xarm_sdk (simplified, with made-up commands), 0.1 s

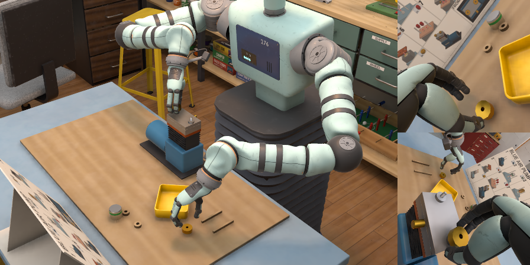R 399 -29 1001, -1 -1 -100, 80 60 -1, 30, tips 13 18 104, 18 61 105, 3 61 105. L 573 244 861, 0 0 -100, -98 19 0, 38, tips 12 -14 105, 17 -65 106, 3 -65 105. Base. Camera 1162 1009 1767, -53 -65 -55, -78 63 1
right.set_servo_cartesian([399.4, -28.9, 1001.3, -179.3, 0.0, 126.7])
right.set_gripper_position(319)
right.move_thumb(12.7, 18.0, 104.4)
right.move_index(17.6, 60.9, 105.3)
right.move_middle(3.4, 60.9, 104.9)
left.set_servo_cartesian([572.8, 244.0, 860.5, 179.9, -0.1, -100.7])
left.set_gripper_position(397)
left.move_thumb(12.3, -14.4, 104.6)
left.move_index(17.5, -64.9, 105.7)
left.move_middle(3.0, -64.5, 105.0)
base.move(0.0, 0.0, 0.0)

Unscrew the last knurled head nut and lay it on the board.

right.set_servo_cartesian([399.2, -28.1, 1001.8, -179.3, 0.0, 98.2])
right.set_gripper_position(241)
right.move_thumb(12.6, 21.4, 104.3)
right.move_index(17.7, 55.9, 105.3)
right.move_middle(3.4, 56.9, 104.9)
left.set_servo_cartesian([572.8, 244.3, 860.2, 179.9, -0.1, -100.7])
left.set_gripper_position(400)
left.move_thumb(12.5, -14.8, 104.5)
left.move_index(17.4, -64.8, 105.7)
left.move_middle(3.1, -64.6, 104.9)
base.move(0.0, -0.1, 0.0)
